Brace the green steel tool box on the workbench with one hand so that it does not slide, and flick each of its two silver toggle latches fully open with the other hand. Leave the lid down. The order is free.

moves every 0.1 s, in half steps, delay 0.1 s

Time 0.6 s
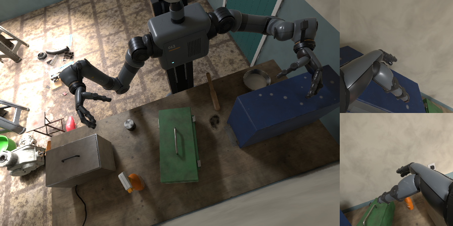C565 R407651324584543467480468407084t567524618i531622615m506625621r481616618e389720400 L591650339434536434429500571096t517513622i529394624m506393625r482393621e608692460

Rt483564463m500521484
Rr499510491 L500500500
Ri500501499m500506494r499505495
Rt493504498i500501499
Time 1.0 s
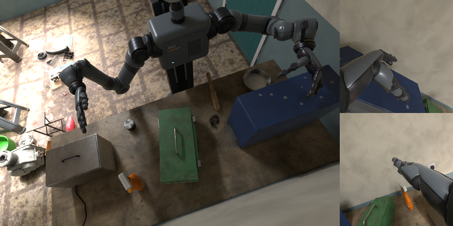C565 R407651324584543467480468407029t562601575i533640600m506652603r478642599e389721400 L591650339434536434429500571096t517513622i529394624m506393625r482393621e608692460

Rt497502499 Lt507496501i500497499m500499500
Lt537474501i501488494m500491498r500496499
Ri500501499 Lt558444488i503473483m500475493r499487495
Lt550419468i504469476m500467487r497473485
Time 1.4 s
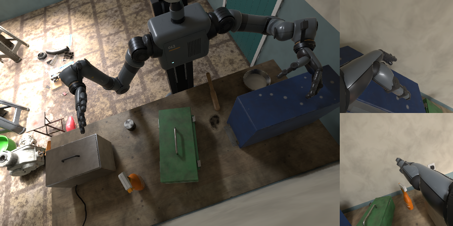C565 R407652324584543467480468407028t559603574i533641599m506653601r478645597e389721400 L591650339434536434429500571090t554489623i530383619m506382623r482388620e608692460

Lt511412454i503476481m500470484r497470480
Ri500501499 Lt483436463m500479484
Lt481469482m500491491
Lt489491497i500497496m500499499r500498498
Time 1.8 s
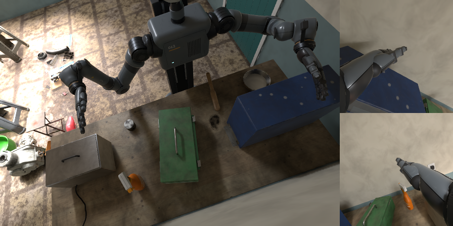C565 R407652324584543467480468407028t559603574i533642598m506653601r478645597e389721400 L591650339434536434429500571032t568403577i533360600m506351605r478359601e608692460

Ri500501499 Lt495503507i499507506m500531519r501512510
Lt490511514i498515513m500584514r506556521
Lt482517516i498520515m500603471r509596495
Lt475515512i498517510m500573445r507586452
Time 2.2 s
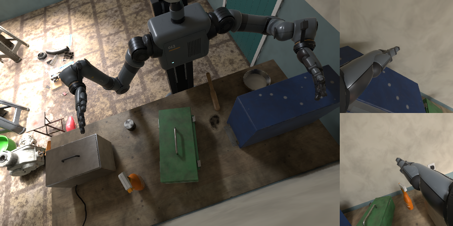C565 R407652324584543467480468407029t559603574i533643597m506653601r478645597e389721400 L591650339434536434429500571000t559409587i531373612m506411625r482395620e608692460

Lt480510504i499510505r503546444
Lt490508500i499506502
Lt496508496i500503501m500500493
Lt498509494m500499494r500500494
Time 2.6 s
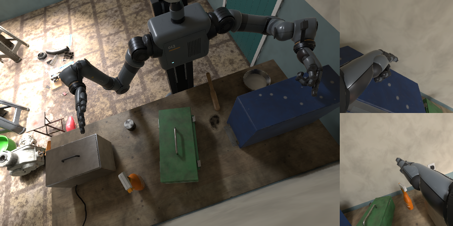C565 R407652324584543467480468407029t559603574i533643597m506653601r478645597e389721400 L591650339434536434429500571000t538413601i529390622m506460570r487463565e608692460

R504502499499498501500 L493496495500502497500t498508496i500498499r500499495
R510508496498498504500 L484488491499506493500m500500498
R520514490498496510500 L469478480498514486500
R529522488496494514500 L451474469499520477500
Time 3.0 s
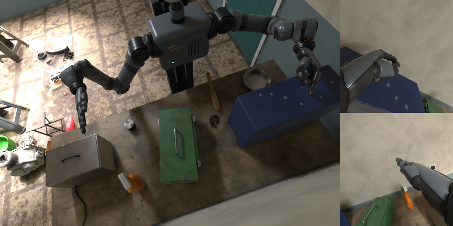C565 R409653324583545468482467407029t559603574i533643597m506653601r478645597e390721400 L589649338433538436432503573000t536423595i529392623m506460565r487462560e610688457

R539530484493490517500 L429470462498524470500
R548538479495488521500 L407472459497530463500
R554546473493486525500 L390482464497534460500
R560552471491484529500 L383498470495534461500
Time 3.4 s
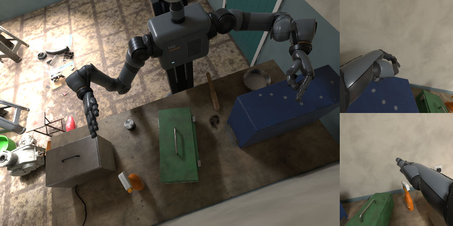C565 R418660320579555472494461408029t559603574i533643597m506653601r478645597e391722401 L572643330433554449451518585000t536423595i529392623m506460565r487462559e614675445

R564556470490484531500 L379516482495534461500
R566556468488482532500 L381534493495534461500
R563558468490482533500 L386552505495534461500
R562560464490482533500 L390564512497534463500
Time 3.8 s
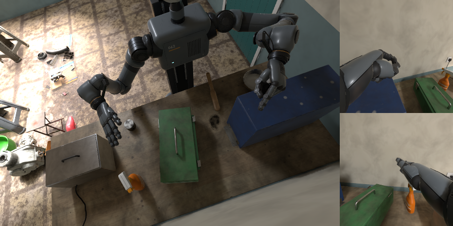C565 R431673313567570477517455412029t559603574i533643597m506653601r478645597e391722400 L547649327440572464481531593000t536423595i529392623m506460565r487462559e613671432

R559560464490482533500 L400572520495532464500
R556562464490482533500 L408582526495532464500
R553562463487484533500 L419590529497532463500
R552560462487482533500 L429594534498532464500
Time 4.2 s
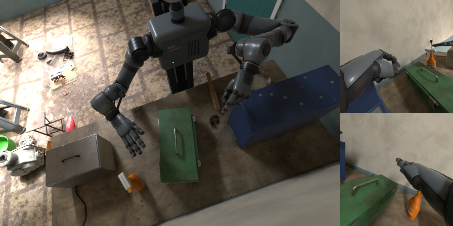C565 R443687306551584480540456419029t559603574i533643597m506653601r478645597e389719396 L526666332455586474513535593000t536423595i529392623m506460565r487462559e610674423

R548558463488482532500 L436598536496532466500
R539554465491486529500 L444600536496530466500
R532546469490488525500 L454596536498528467500
R526538475492490521500 L466584531498526470500e470576478
